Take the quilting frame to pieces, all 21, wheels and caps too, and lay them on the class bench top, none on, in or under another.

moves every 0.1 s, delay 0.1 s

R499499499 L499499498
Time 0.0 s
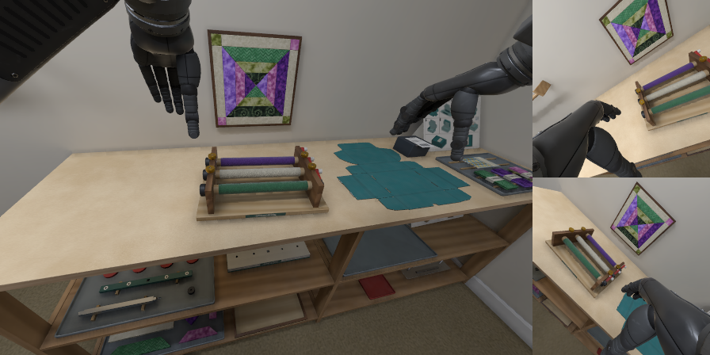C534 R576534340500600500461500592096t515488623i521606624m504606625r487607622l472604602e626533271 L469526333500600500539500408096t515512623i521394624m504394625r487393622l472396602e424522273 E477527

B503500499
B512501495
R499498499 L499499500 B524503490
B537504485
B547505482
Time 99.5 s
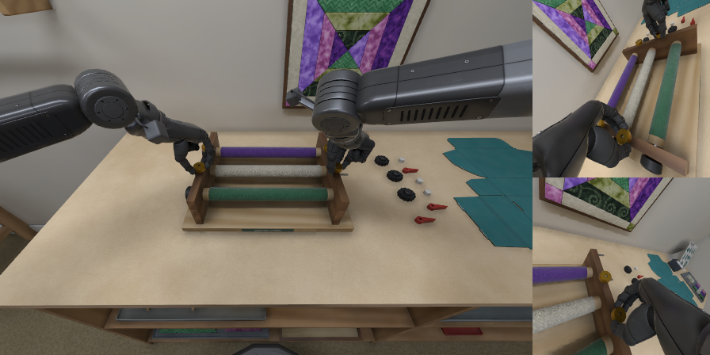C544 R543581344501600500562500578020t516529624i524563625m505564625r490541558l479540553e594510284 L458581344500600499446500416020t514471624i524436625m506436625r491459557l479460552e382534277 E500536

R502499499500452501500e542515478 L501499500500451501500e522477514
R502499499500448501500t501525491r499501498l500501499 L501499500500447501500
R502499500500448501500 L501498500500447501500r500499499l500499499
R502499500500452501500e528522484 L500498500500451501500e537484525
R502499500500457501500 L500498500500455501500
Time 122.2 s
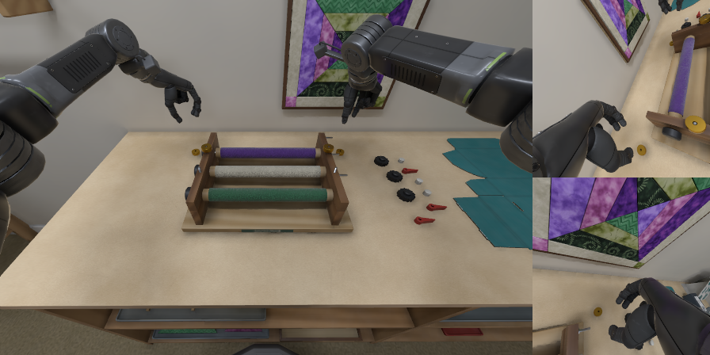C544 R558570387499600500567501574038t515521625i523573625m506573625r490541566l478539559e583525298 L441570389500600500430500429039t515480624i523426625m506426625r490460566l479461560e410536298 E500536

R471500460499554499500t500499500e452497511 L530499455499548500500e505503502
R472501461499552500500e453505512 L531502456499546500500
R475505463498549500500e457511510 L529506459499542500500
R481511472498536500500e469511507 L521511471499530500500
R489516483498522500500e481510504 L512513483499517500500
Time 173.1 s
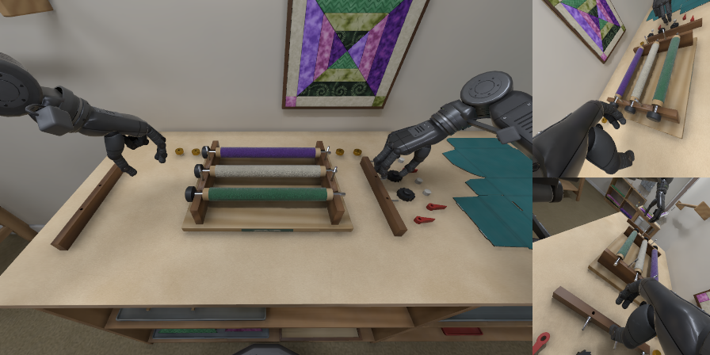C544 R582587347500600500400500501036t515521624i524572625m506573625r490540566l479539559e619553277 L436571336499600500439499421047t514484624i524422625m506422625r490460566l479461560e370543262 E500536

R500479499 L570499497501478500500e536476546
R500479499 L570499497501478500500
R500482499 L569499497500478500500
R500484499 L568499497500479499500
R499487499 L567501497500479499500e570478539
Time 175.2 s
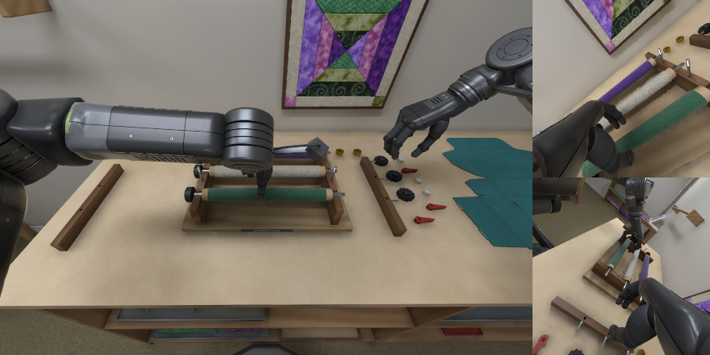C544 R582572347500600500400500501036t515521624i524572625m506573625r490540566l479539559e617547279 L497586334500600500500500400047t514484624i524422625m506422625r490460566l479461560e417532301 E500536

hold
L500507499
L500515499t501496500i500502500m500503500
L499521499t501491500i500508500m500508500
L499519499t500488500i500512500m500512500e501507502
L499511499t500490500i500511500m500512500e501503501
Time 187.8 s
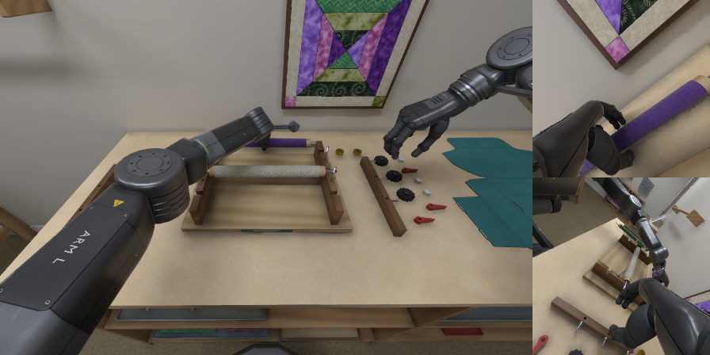C544 R582572347500600500400500501036t515521624i524572625m506573625r490540566l479539559e617547278 L497608410500596527500527404046t515484624i523423625m506424625r490460562l478460555e454558306 E500536

Lr500500504l501502503
Lt500503501
Ll500500501
Lr500500501l500499501
L499495498t500502500
L499486498l500499501
L498469498500500500500t500501500
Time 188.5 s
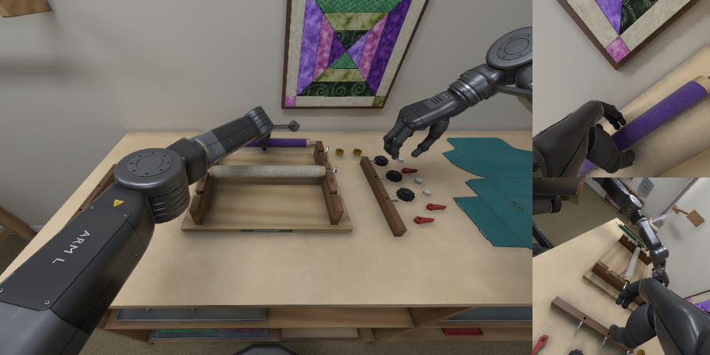C544 R582572347500600500400500501036t515521624i524572625m506573625r490540566l479539559e617547278 L497608409500596526500526404046t515485625i523424625m506424625r490460566l479461559e454558306 E500536

L498449497498500500500t500498500l500500501
L499440488496500500500
L500442472493500500500t500498500e479463499
L498460456492500500500t500500499i500498501m500498501
L497478443491500500500t500501500e457485498
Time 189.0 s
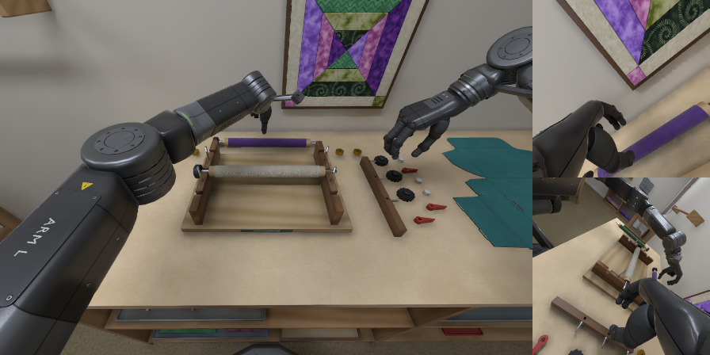C544 R582572347500600500400500501036t515521624i524572625m506573625r490540566l479539559e617547278 L497585405500598521500521402045t515484625i523424625m506424625r490460566l479461560e448545307 E500536

L498492436491500500500t500501500i500499500m500498500
L498498432491500500500
L498500431491500500500
L499504431491500500500e474495494
L499509439492500500500e480497495
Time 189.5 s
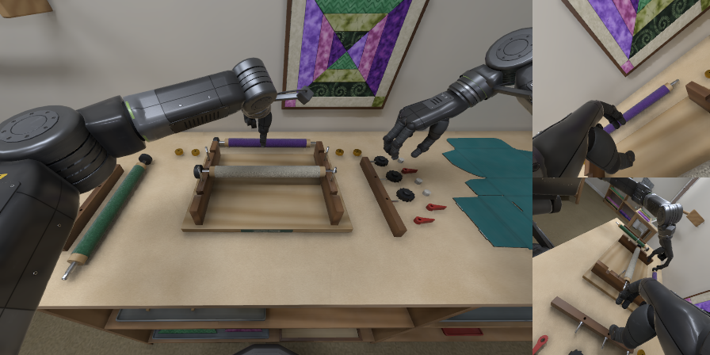C544 R582572347500600500400500501036t515521624i524572625m506573625r490540566l479539559e617547278 L497580373500600508500508400048t515484624i523422625m506422625r490460566l479461560e427540305 E500536

L499516461494500500500
L499518481
L499513493
hold
hold
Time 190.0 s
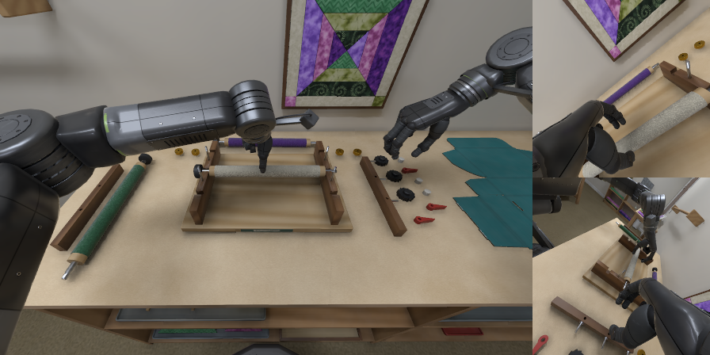C544 R582572347500600500400500501036t515521624i524572625m506573625r490540566l479539559e617547279 L497586355500600501500501400048t515484624i523422625m506422625r490460566l479461560e421541304 E500536

hold
L499507499
L500515499t500497500i500502500m500503500
L499520499t500491500i500508500m500508500
L499518499t500488500i500512500m500512500
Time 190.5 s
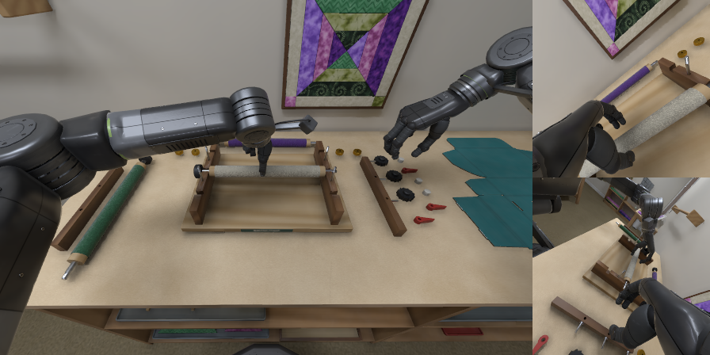C544 R582572347500600500400500501036t515521624i524572625m506573625r490540566l479539559e617547279 L497589355500600500500500400047t515484624i523423625m506422625r490460566l479461560e421543304 E500536

L499512498t500489500i500512500m500512500
Lt500497499i500501499m500501499r500500499
Lt501485496i499505498m500505497r500500498l500500498
Lt503472490i498511496m499511495r500500497l501500497
Lt504468488i498515496m499515494r500500497
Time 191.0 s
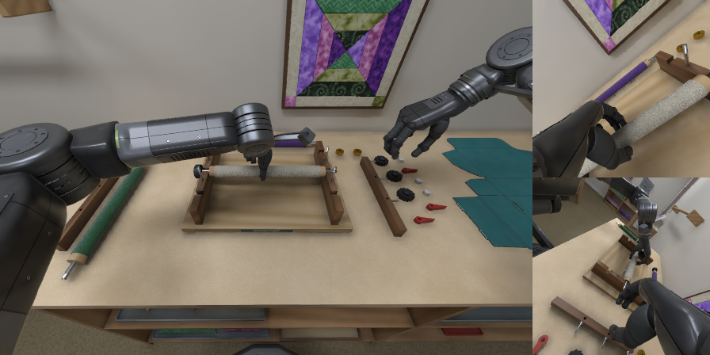C544 R582572347500600500400500501036t515521624i524572625m506573625r490540566l479539559e617547279 L497594355500600500500500400030t515475624i524431625m506431625r490460565l479461559e421546304 E500536

L499497500t504468488i498518495m499517494r500500497l501499497
L499487500r500500497
L499474500r500500497l500500498e502485499
L499457499t504467487r500500497l500500498e503476498
L498446498500501500500e503474497
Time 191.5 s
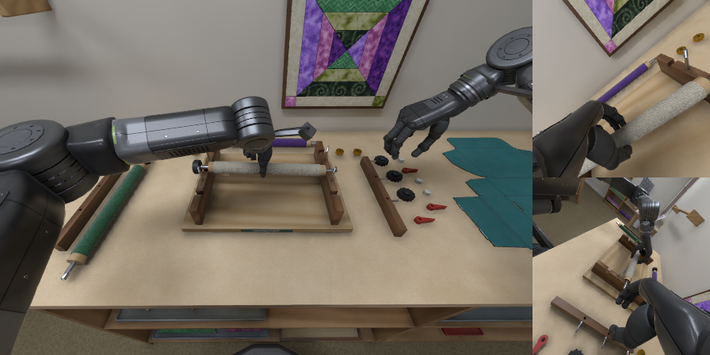C544 R582572347500600500400500501036t515521624i524572625m506573625r490540566l479539559e617547278 L497588355500600500500500400027t515474624i523432625m506432625r490460560l479460555e421541304 E500536

L491445497500505500500r500499497l500499498e494476494
L479455496500510500500e480482490
L459473493500520500500e454498482
L442488489500530500500r500499499l500499499e436511473
L431499487499536500500
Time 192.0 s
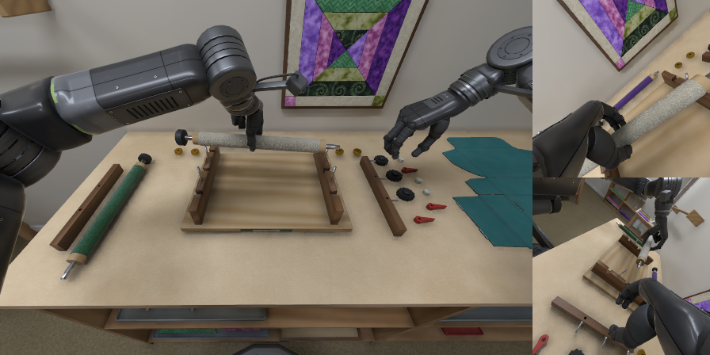C544 R582572347500600500400500501036t515521624i524572625m506573625r490540566l479539559e616547278 L489568354500600500484500401027t515474624i523432625m506432625r490459557l479460552e412534299 E500536

L428501486499538499500
L429501486500539499500r499499499l500499499
L428501486500539500500
L429501487499538500500
L429501487499538500500e480511477
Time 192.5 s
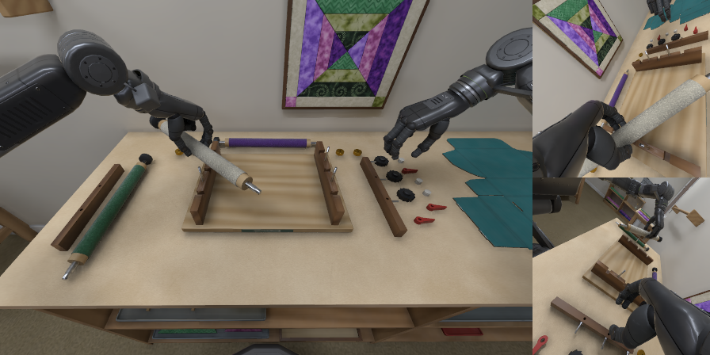C544 R582572347500600500400500501036t515521624i524572625m506573625r490540566l479539559e617547279 L450569347499600501423500436027t515474624i523432625m506432625r490458556l478458551e380547278 E500536

L430503487499539499500e487507483
L432507487499538499500
L443523488499532500500
L457541491499524500500
L475559494499514501500
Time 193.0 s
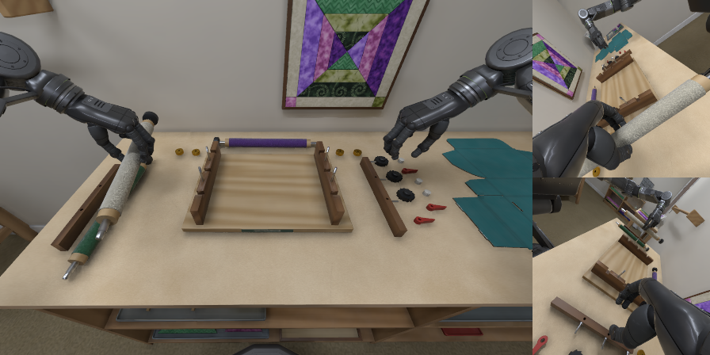C544 R582572347500600500400500501036t515521624i524572625m506573625r490540566l479539559e617547279 L418576341500600501400501492027t515474624i523432625m506432625r490458556l478458551e376553272 E500536

L490565497
L498563498500502501500e498519495
L500552499e499514496
L501534498500500500500
L501517499t502475492i499513497m500512496r500499500
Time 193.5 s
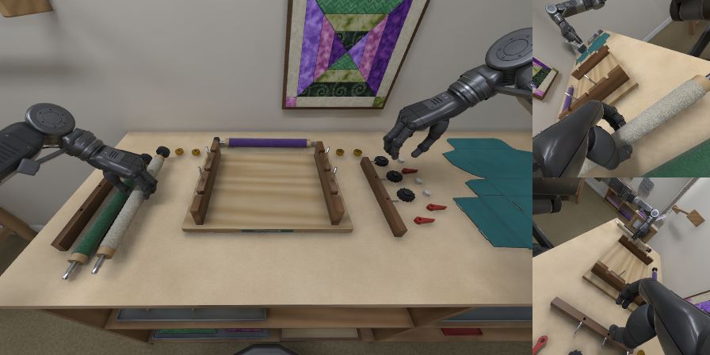C544 R582572347500600500400500501036t515521624i524572625m506573625r490540566l479539559e618547279 L413603340500600500400500501027t515474624i523432625m506432625r490458556l478458551e374560269 E500536

L500505499t500491498i500504499m500504499
Lt500501500i500499500m500499500r500501500
Lt500501500r500501500
L500498499t500501500i500498500m500498500
Lt500501500i500498500m500498500
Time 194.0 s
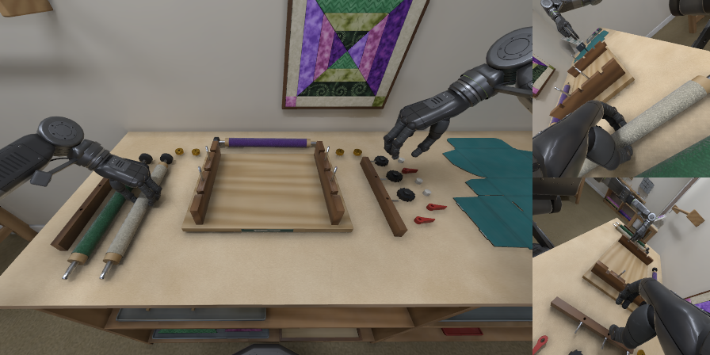C544 R582572347500600500400500501036t515521624i524572625m506573625r490540566l479539559e617547279 L413608340500600500400500500031t515476624i523430625m506430625r490458556l478458551e374562269 E500536

Lt500506500i500494500m500495500r500500501l500501501
Lt500508500i500494500m500494500r500502503
Lt500505500i500497500m500496500r500501506l500501504
Li500499500r500501504l501502506
Lr500500503
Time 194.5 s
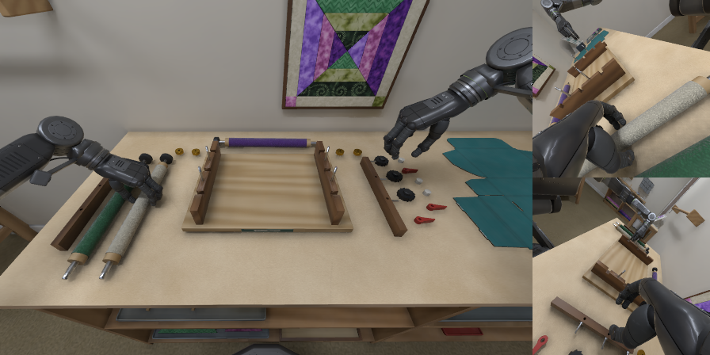C544 R582572347500600500400500501036t515521624i524572625m506573625r490540566l479539559e617547279 L413608340500600500400500500045t515483624i524424625m506424625r490460560l478459554e374562269 E500536

Lr500500502l500500503
Lr500500502l500500502
Lr500500502
Lr500500502
Lr500500502l501500501
Lr500500502
hold
L501499499
L502499499
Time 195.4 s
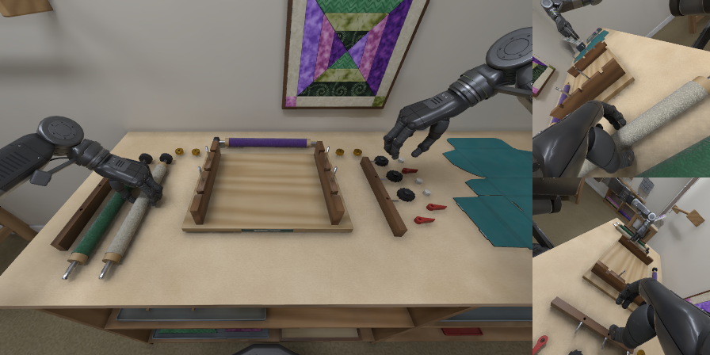C544 R582572347500600500400500501036t515521624i524572625m506573625r490540566l479539559e617547279 L413608340500600500400500500045t515483624i524424625m506424625r490460566l479460559e374562269 E500536

Ll500501500
hold
hold
R496499500t500503500i500499500m500499500 L500489499
R490499500501500500500t501510498i500496499m500496499r500500499l500500499 L500476499
R479498502503500500500t500504500i500498500m500498500r499500500l501500500 L500456499501500500500
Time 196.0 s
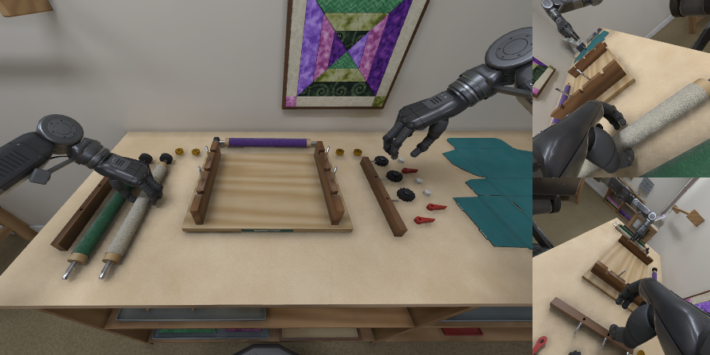C544 R581572347500600500400500501034t515523624i524572625m506572625r490540566l479539559e617547279 L414606340500600500400500500044t515483624i524424625m506424625r490460566l479461559e374562269 E500536

R470498503504500500500t500498500i500501500m500500501r500500501l500500501 L501441499502500500500
R461497504505500500500r500500501l500500501e494498507 L505432500503500500500e503476507
R456497505506500500500m500501500e492498508 L513436503503500500500t500497500i500503500m500503500
R453497506506500501500e490498510 L531449508504500500500t501496500i500502500m500502500
R453499506506500501500 L550466513505500500500t501485498i500507499m500507498r500500498l500499498
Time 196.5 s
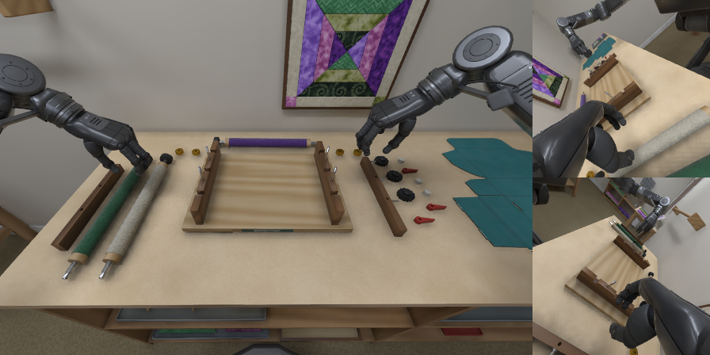C544 R563571350501600508400501501033t515523624i524572625m506571625r490540566l478539560e615547282 L417577341500600504400500500042t515482624i524425625m506425625r490460566l479461559e375553272 E500536

R457503505506500500500 L562485517506500500500t500497500i500503500m500503500r500499500l500499500
R460506504506500500500 L566495519506500500500t500490498i500506499m500506499r500500499l500500499
R470517503504500501500 L565503518506500500500t500504501i500499501m500499501r500500501l500500501
R481527502503500501500 L560510516506500500500t500504501e525501524
R491533500 L544527511505500500500e515509514
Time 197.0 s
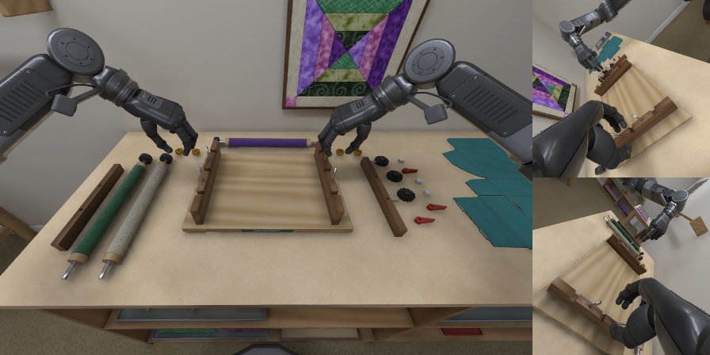C544 R544576353500599516400500501034t515523624i524572625m506571625r490540566l478539560e610549287 L448572351500599514400500500029t515474624i524430625m506430625r490460565l478461559e386550284 E500536

R497532499e503512498 L524541506e506517505
R500525498 L508543501501500499500e500520500
R500514499 L502530500
R500506498 L499516499
L500506499501500500500
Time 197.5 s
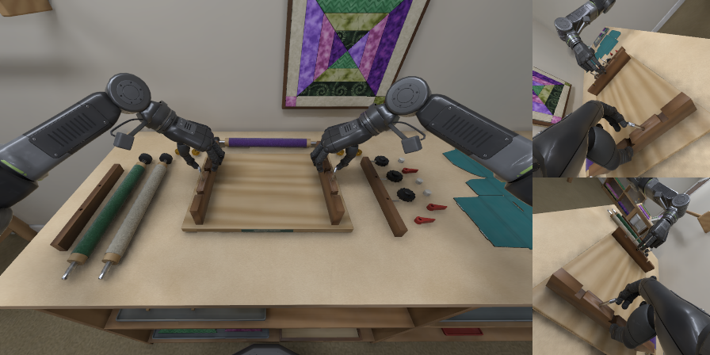C544 R542589353500599517400500501034t515523624i524572625m506571625r490540566l478539560e610554286 L458589353500599517400500501034t515478625i524429626m506428625r490460566l478461559e390556288 E500536

L500500499
hold
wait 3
R501499500
hold
hold
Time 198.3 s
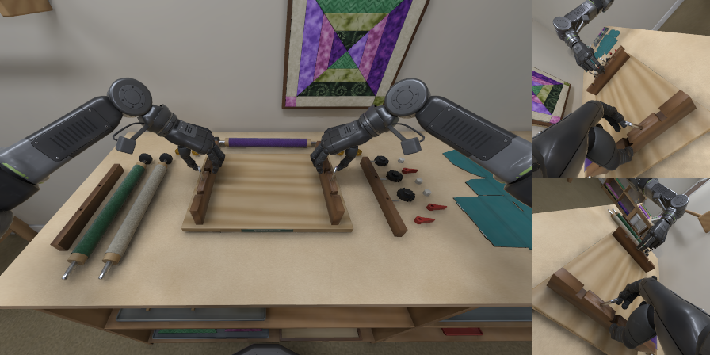C544 R543589353500598517400500501034t515523624i524572625m506571625r490540566l478539560e610554286 L458589354500598517400500500034t515478625i524429626m506428625r490460566l478461559e390557287 E500536

hold
R500507500 L500507500
R500515502t500502500i500498500m500498500 L500515502t500496500i500505500m500503500
R500520503t500508500i500493500m500492500 L500520503t500490500i500507500m500508500
R500518503t500511500i500489500m500488500 L500517504t500487500i500509500m500512500
R500511501t500511500i500489500m500489500 L500511501t500492500i500507500m500511500
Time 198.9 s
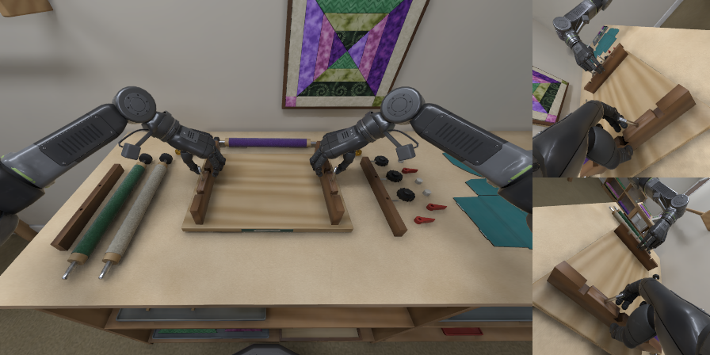C544 R543595354500599517400500501029t515525624i524569625m506569625r490540566l478539560e610557286 L458595355500599517400500500027t515474625i524433626m506432625r490460566l478461559e390559287 E500536

Rt500502499i500499499m500499499 Lt500500499i500507500m500505500
Rt501511496i499497498m500496497r500500498l500500498 Lt500493498i500504499m500502499
Rt503522491i498492496m499490494r500500497l501500497 L500500499t502480493i499508497m500507496r500500498l501500498
Rt503527489i498487496m499487494 Lt503469488i498512495m499512494r500500497
R500497499t503525490r500500497l501501497 L500497499t504468486i497514494m499513493l501499497
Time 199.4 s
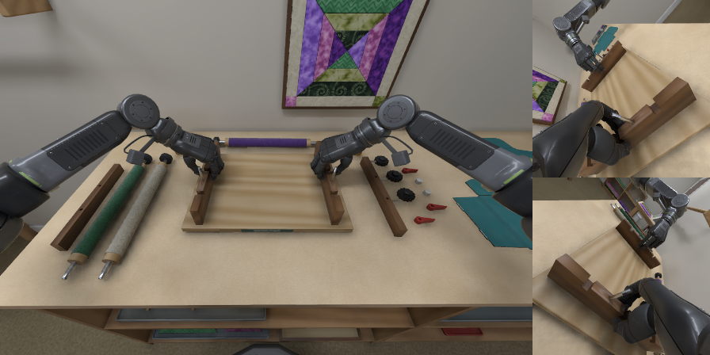C544 R543598355500599517400500501013t515534623i523562624m506562624r490540564l479539558e610558286 L457598355500598517400500500013t515467624i524439626m506439625r490460565l479461558e390561287 E500536

R500489499m500487494r500500497 L500489499i497515494m499514493r500500497
R500478499t503526489i498487495l500500498 L500479499r500500497l500500498
R500468499m500486494r500500497l500500498 L501469499l500500498
R500464499l500500498 L501463499r500500497l500500498
R499463499e495482505 L500462499e504481505
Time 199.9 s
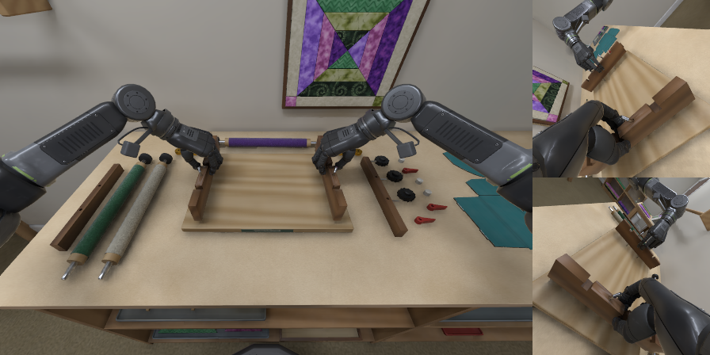C544 R543591354500598517400500501012t515534623i523561624m507562624r490540560l479540554e610556286 L457591355500598517400500500012t515466624i523439626m506439625r490460561l479460555e391558288 E500536

R499463499i499488496r500501498l500501498e495481505 L500462499r500499497l500499498e504481504
R500463499e494482505 L500463499e505482504
R500463499e493484505 L500463499e507484505
R500462499r499501499l500501499e492483505 L500462499t504470487r500499498l500499498e507483504
R502465498 L498464498e507483504
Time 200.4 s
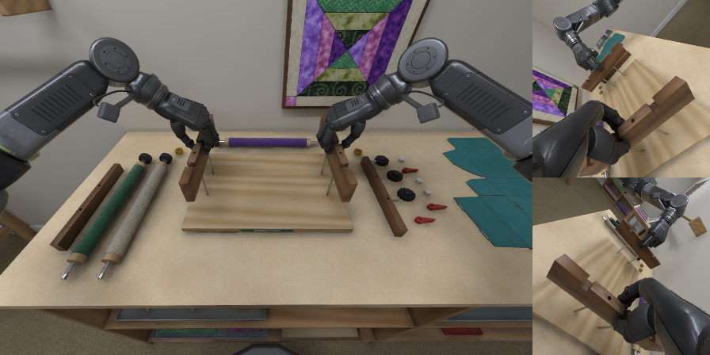C544 R543573355500598517400500501012t515534623i524561625m507561625r491541557l478541552e608547288 L457573355500598517400500500012t515466624i523439626m506439625r490459558l478459553e392549290 E500536

R512472496 L488472496
R525481493r500501499 L475482494r499498499
R542497490 L458497490
R550512488 L449511488
R546532489e525517476 L453532489e473517476
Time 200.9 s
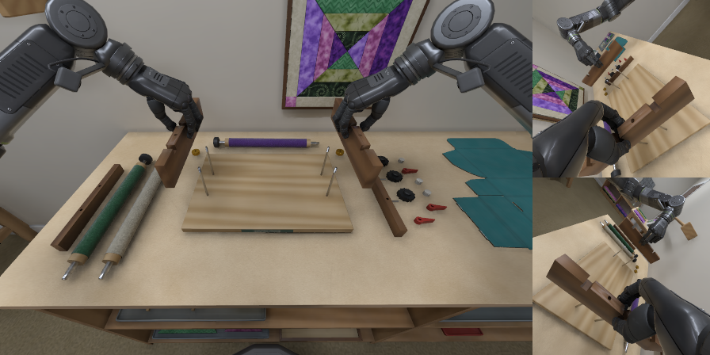C544 R555563352500598517400500501012t515534623i524561625m508561625r490542556l478542551e613545283 L445563353500598518400500500012t515466624i523439626m506439625r490457556l478458551e387547284 E500536

R531547492e520520480 L467547492e479521478
R516560496e513523485 L483560496e485524484
R506563498e508524490 L493563498e491525489
R501556499 L500557499e496522493
R500544498 L501544499
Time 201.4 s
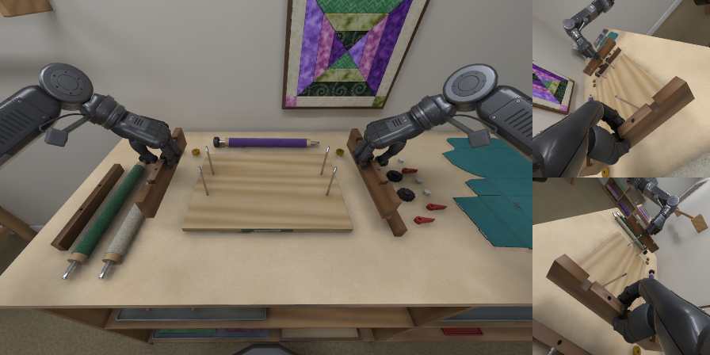C544 R566590350500599517400500501012t515534623i524561625m508561625r490542556l478542551e620556275 L433590350500599517400500500012t515466624i523439626m506439625r490457556l478458551e379558276 E500536

R500529498 L500529498
R500517498 L500517498
R500508499 L500509499
R500507499t502520492i498491497m498490495r500501500 L500507499t503477491i499512496m499511495
Rt501507498i499497499m499496499 Lt501492498i500504499m500504499
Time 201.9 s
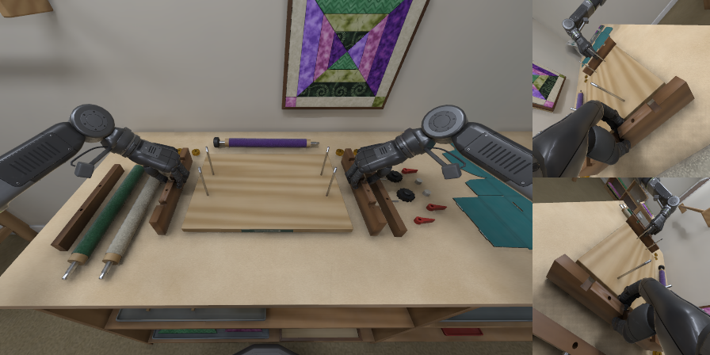C544 R566602350500599517400500501012t515534623i524561625m508561625r490542556l478542551e621560274 L434602350500598517400500500012t515466624i523439626m506439625r490457556l478458551e379562275 E500536

Rt500499500i500501500m500501500r500499500 Lt500501500i500499500m500499500
Rt500499500r500499500 L500498499t500501500i499499500m500499500
Rt500499500i500502500m501502500 Lt500501500i499498500m500498500
Rt500498500i500502500m501502500 Lt500501500i500498500m500498500
Rt500494500i500506500m500506500r500500501l500499501 Lt500505500i500495500m500495500r500501501l500501501
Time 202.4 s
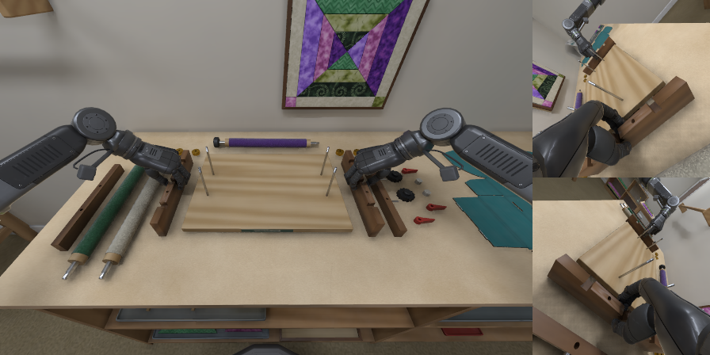C544 R566603350500598517400500501017t515531624i524564625m507564625r490542556l478542551e620560274 L434603350500598517400500500017t515469625i523437626m506437626r490457556l478458551e379563275 E500536

Rt500491500i500506500m499506500r500498503l500500503 Lt500509500i500493500m500493500r500501502
Rt500494500r500499506l500499504 Lt500507500r500502506l501502505
Lr500501504l501501503
Rr500500503l501498505 Li501499500r500502507l501501506
Rr500500502l501498503 Lr500501505
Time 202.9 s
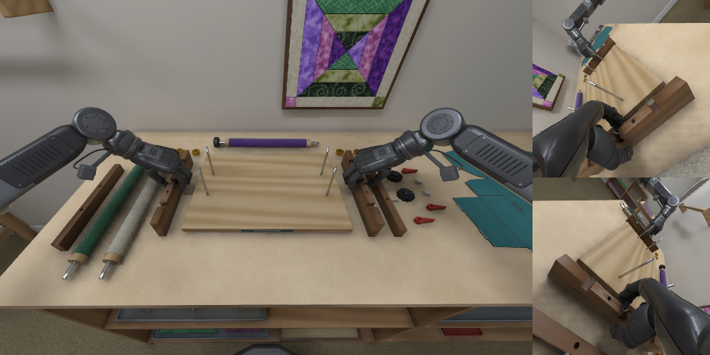C544 R566603350500599517400500501031t515524624i524570625m507570625r490541562l478541555e620560274 L434603350500598517400500500032t515477625i523430626m506430626r490459561l478460555e379562276 E500536

Rr500500502l501499503 Ll500501504
Rr500500502 Lt500499500r500500502
Rr500500502
Rr500500502l500500501
Ll501500500
hold
R500494499t500496500i500504500m500505500 L500493499t500504500i500496500m500496500
R500484499 L500483499
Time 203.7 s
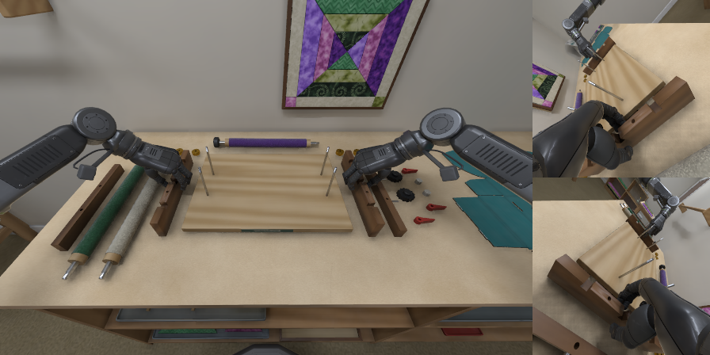C544 R566603350500599517400500501031t515523624i524570625m507570625r490540566l479539560e620560274 L434603350500598517400500500032t515476625i524430626m506430626r490460566l479461559e379562276 E500536

R500466499t500494500i500506500m500506500 L499466498t500504500m500496500
R501447498t500490500i500510500m500509500 L498448497t500508500i500493500m500493500e501480505
R508436491t500486500i500514500m500513500e502476500 L492436491t500512500i500488500m500488500e498474500
R518436481t500487500i500512500m500512500e508475489 L482437481t500514500i500486500m500486500
R528442470 L472442471
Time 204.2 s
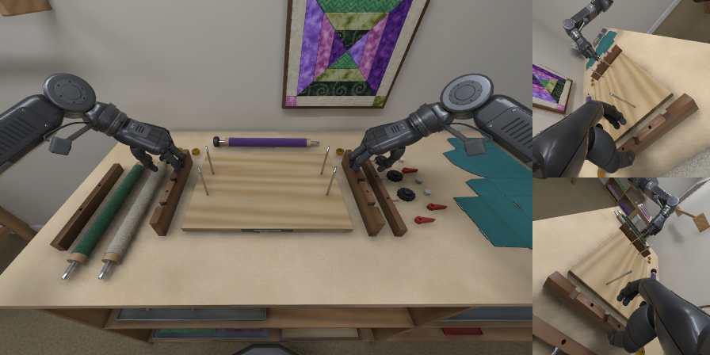C544 R567584348500598517400500501055t515512624i524582625m507582625r490540566l479539560e621553274 L432584349500598518400500500051t515486625i524420626m506420626r490460566l479461559e379555276 E500536

R534451463 L465451464
R533463465 L466462466
R525474474 L474474474
R515486486 L486486486
R507494495 L494494495
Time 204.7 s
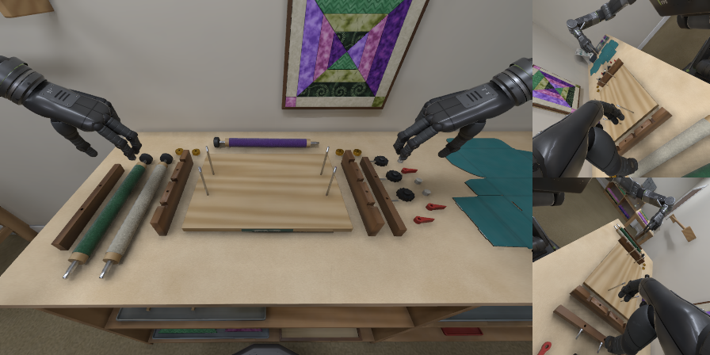C544 R583561333500598518400500501070t515504624i524589625m507589625r490540566l479539560e628547263 L417561334500598518400500500070t515496625i524411626m506411626r490460566l479461559e371548265 E500536

hold
hold
hold
L500499498
hold
